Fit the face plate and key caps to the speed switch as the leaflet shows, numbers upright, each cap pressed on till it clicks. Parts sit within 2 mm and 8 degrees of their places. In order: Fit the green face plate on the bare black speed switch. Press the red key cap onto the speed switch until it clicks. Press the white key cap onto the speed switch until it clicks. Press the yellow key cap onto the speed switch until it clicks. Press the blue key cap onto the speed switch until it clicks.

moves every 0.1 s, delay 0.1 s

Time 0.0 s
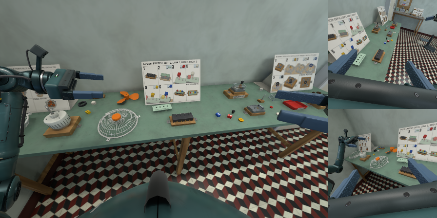C541 R565539297423518561563510577110e621535190 L448549336589527535536504407110e391588264

hold
B505498500
B516495500
B532490500
B545486500
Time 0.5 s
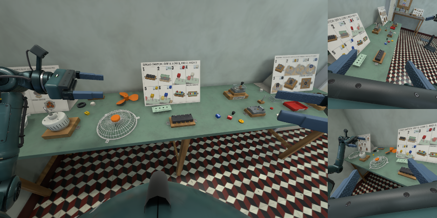C541 R565539297423518561563510577110e621535190 L448549336589527536536505407110e391588265

B551483500
B550484500
B542486500
B530490501
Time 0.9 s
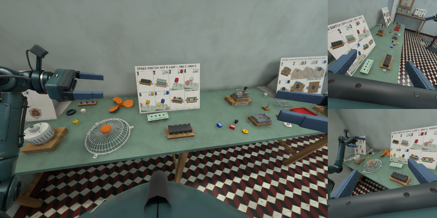C541 R565539297423518561563510577110e621535189 L448549336589527535536504407110e391588264

B513495501
hold
hold
hold
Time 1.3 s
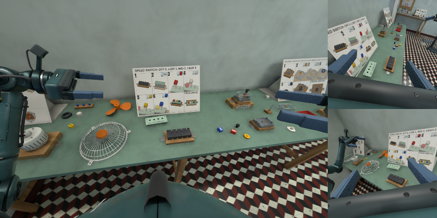C541 R565539297423518561563510577110e621535190 L448549336589527535535505407110e391588264

hold
hold
hold
L507508505499501503460
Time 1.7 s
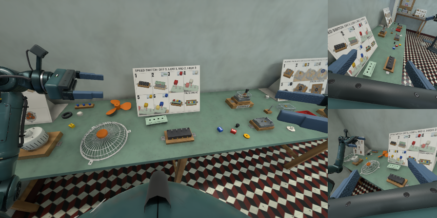C541 R565539297423518561563510577110e621535190 L448549336589527535536505407110e391588264

L514518511497501507460
L522528516496502511461
L526535519495502514500
L529538521495502515500
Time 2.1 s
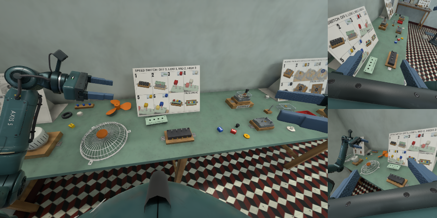C541 R565539297423518561563510577110e621535190 L456560342585542531532505405078e393586269

L529538522495502515500
L529538522495503515500e521495526
L529538522495503515500e524495527
L529538522495502515500e525494526
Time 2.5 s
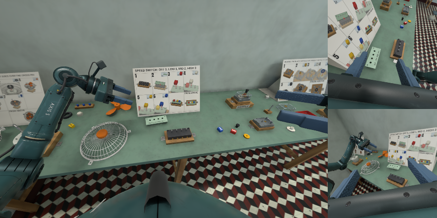C541 R565539297423518561563510577110e621535190 L467574350577559525528504404066e399585277

L528538521494502516500
L528537521494502516500
L528537521495502515500
L528538521495502515500
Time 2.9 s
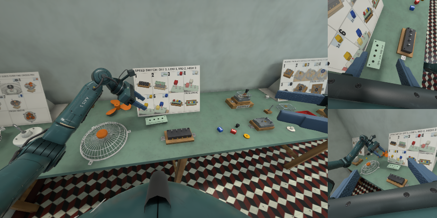C541 R565539297423518561563510577110e621535190 L479590358562577517523502403066e410581288

L527537520495502514500
L521535516497502511500
L514534511498501508500
L506529506499500505500
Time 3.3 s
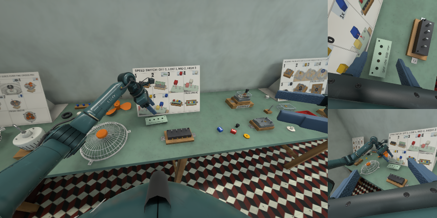C541 R565539297423518561563510577110e621535190 L489607366546588509520500402066e426576298

L503523502
L501513500500500501500
L500505500
hold
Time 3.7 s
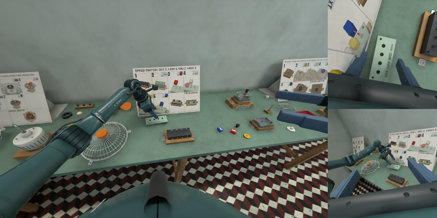C541 R565539297423518561563510577110e621535190 L490613367544590509520500402066e428577297

hold
L501513497
L503527495e503515492
L503532495
L502526498
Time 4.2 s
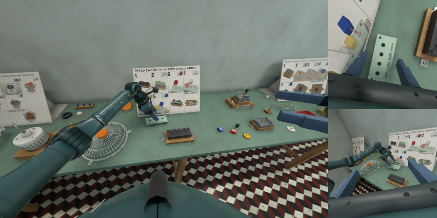C541 R565539297423518561563510577110e621535190 L490620365544590509520500402066e429581295

L500518500
L500510500
L500504500
L500502500
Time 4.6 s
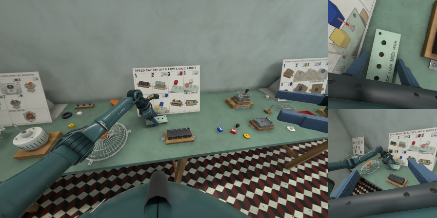C541 R565539297423518561563510577110e621535190 L490627365544590509520500402066e430583294

hold
L500500500500500500478
hold
hold
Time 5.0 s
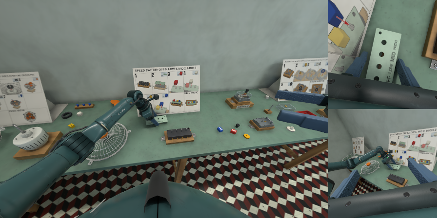C541 R565539297423518561563510577110e621535190 L490627365544590509520500402064e430583294

hold
hold
hold
R505508506500504502460 L500488500
R510518512500508505460 L500476500
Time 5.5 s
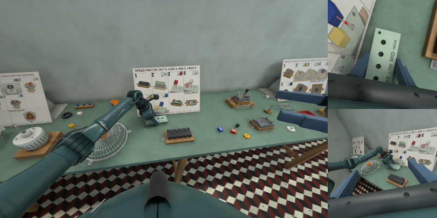C541 R565539297423518561563510577110e621535190 L490627365544590509520500402056e430583294

R515530520499513505460 L501462500500501500500
R518539526498516505460 L504455498
R518544528496518503460 L512454494
R516544528494518501462 L523461488499502500500
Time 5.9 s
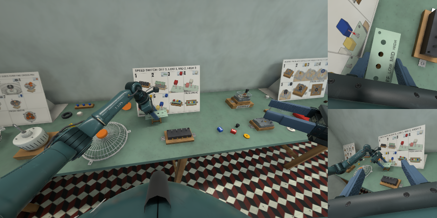C541 R571550305433513573574516565078e622538191 L491613365544590509519501402056e428578297

R514542527493518499500 L535474483e517496505
R513541526491518498500 L542487479500503500500
R512538524490518499500 L545496477
R510535523489517499500 L544501478500502500500
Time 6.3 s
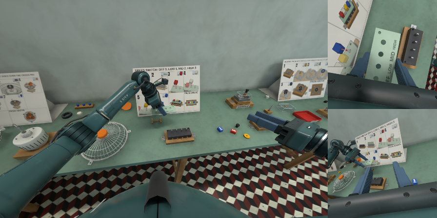C541 R578569317456522587589522540040e629539203 L506601357544590507516500401056e436576299

R510532522489516500500 L536511482500502499500
R510531520488516500500 L525519488500502499500
R510529519487515500500 L512523494
R509527517487514500500 L504521498
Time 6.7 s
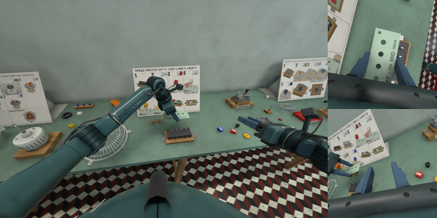C541 R582583326476536590595527514040e634537220 L520606350544589506513500401056e442579298

R510526516486514500500 L501513499
R510525515486514500500
R510524514485513499500
R509522513485512499500
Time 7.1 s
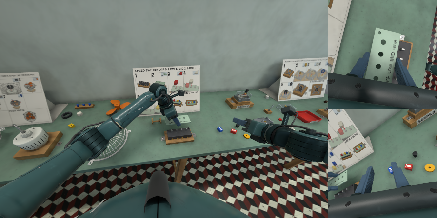C541 R586592333492552585596528492040e635539231 L520611350544589506513500401056e442581297

R509522511485512499500
R510521511485512499500
R511521510484511498500
R510520509484511497500
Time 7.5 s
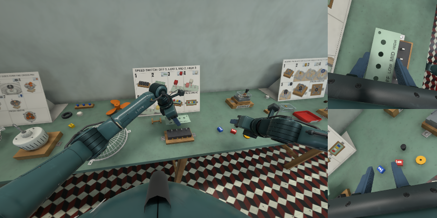C541 R590602338506569572593523470040e634544244 L520611350544589506513500401056e442581297

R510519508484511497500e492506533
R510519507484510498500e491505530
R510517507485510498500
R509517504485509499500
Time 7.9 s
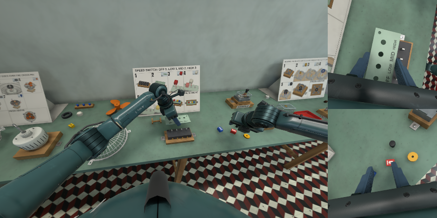C541 R595610342518583552587511452040e631547257 L520611350544589506513500401056e442580297

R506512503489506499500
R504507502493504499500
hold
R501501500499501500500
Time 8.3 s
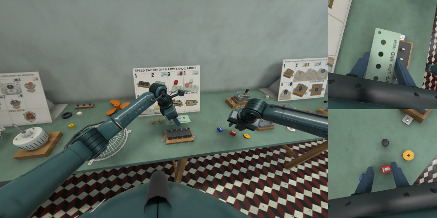C541 R597616343524591535582500443040e628550265 L520611350544589506513500401056e442581297

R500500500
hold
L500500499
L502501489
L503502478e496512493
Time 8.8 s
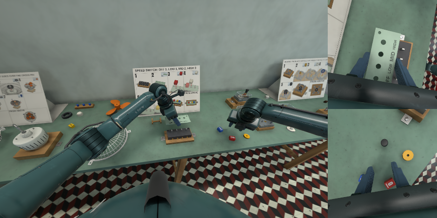C541 R598616343524591534582500442040e628550266 L520611349545589506513500401056e441581297

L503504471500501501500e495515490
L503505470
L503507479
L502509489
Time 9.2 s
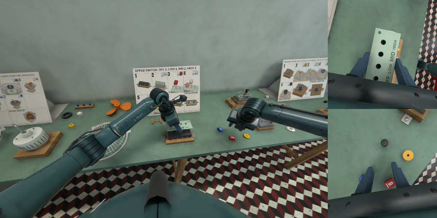C541 R598616343524591534582500442040e628550266 L521612339544590506513501401056e439586293

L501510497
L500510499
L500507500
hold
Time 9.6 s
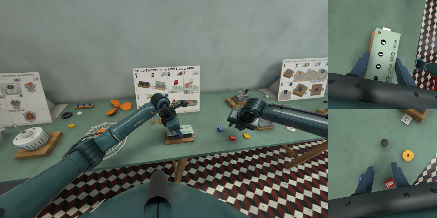C541 R598616343524591534582500442040e628550266 L522617336544590506513501401056e438589292

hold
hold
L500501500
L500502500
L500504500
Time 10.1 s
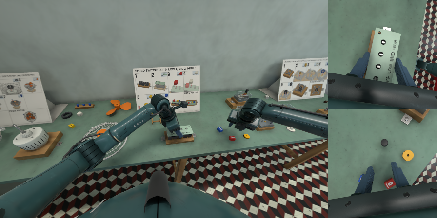C541 R598616343524591534582500442040e628550266 L522617336544590506512501401056e438589291

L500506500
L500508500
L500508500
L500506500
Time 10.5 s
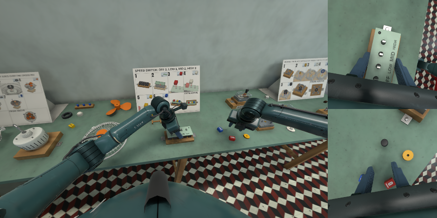C541 R598616343524591534582500442040e628550266 L522620336544590506513500401056e438590291

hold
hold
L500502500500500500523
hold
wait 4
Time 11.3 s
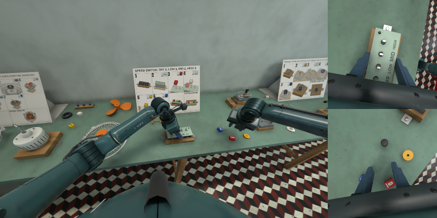C541 R598616343524591534582500442040e628550266 L522621336544590506513501401064e438590291

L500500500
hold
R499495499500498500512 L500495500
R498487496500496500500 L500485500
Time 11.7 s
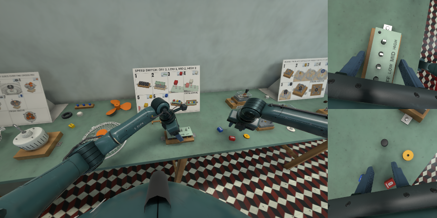C541 R598616343524591534582500442040e628550266 L522621336544590506513501401079e438590291

R495484490499491500500 L500474500
R491488482499486501500 L500467500
R488495477499483501500 L500467500
R488502476499483501500 L500472500e504491507
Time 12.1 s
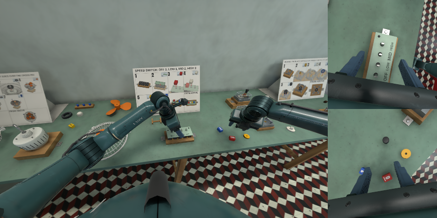C541 R595611339520591536588500453052e630548261 L522612336544590506513501401079e438586293

R490509482499485501500 L500482500
R495516491499490500500 L500492500
R498516498499495500500
hold
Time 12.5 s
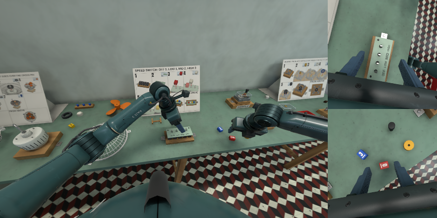C541 R591614332511592538596500472052e632547255 L522603336544590506513501401079e439583295

hold
hold
hold
R502509499
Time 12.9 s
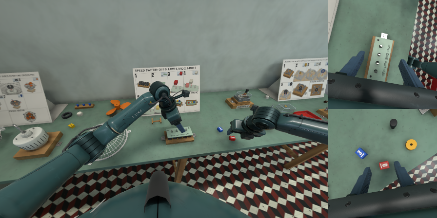C541 R591616332511592538596500473052e632547255 L522603336544590506513501401079e439583295

R503517498
R503522500
R502521503500500500462
R501515503
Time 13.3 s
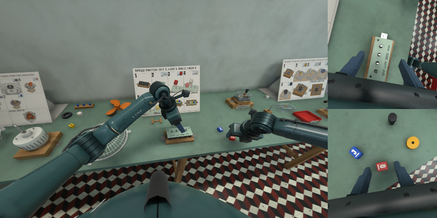C541 R592624332511592538596500473046e631549256 L522603336544590506513501401079e439583295

R500509502
R500503501
hold
hold
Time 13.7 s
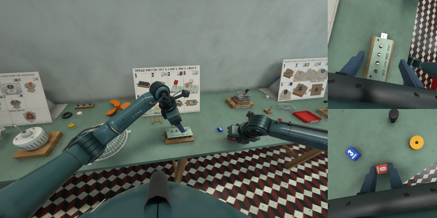C541 R592626332511592538596500473025e631550257 L522603336544590506513501401079e439583295

hold
hold
R500500499
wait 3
R496490502503499501500 L489500497
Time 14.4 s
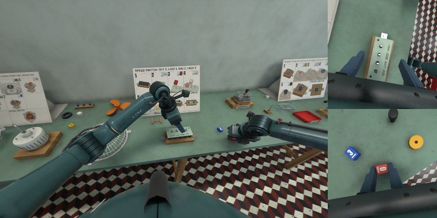C541 R592626332511592538596500473025e631550257 L522603336544590506513501401079e439583295

R490480505506498501500 L476499495
R480476509511496502500 L461498492
R473479512515493503500 L453497490
R471483513517492504500 L449497488e459506484
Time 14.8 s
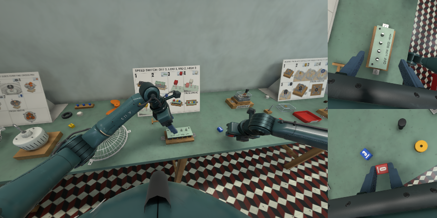C541 R587618335507587549597505478025e632549256 L510603334544590507513501401079e431585293

R471486512517491504500 L449497488e460505481
R472489511516490504500 L449498488e460502480
R474491509515488504500 L448498489e460500478
R476493508515487504500 L448498489
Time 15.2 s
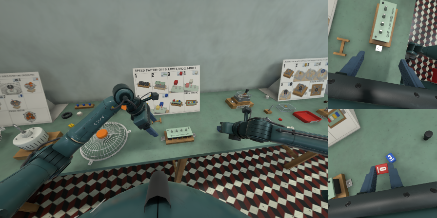C541 R573612340492571570599514496025e632550255 L486601329544589506513501401079e409587283

R477494507514487504500 L448497488
R478496507513486504500 L449497488
R479496507513486503500 L449497489500500501500
R481496505512485503500 L449498489
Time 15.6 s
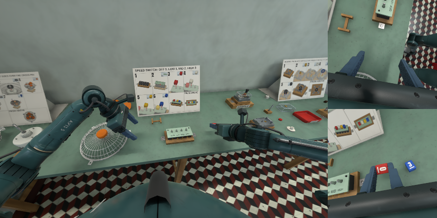C541 R564610343474556579597518519025e632552255 L464600324544589506513501401079e393584272

R481496504511484503500 L449498489
R482496503510483502500 L450497489e472487467
R482496502509483502500 L452497489
R484495501508483501500 L462498491
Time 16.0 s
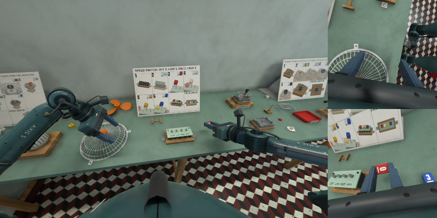C541 R557608344456544578590516541025e631554255 L446599320544589506513501401079e383580261

R484495500506482501500 L473499495
R484494500505482500500 L486500498
R484494499504481500500
R484492499504481499500 L500500500
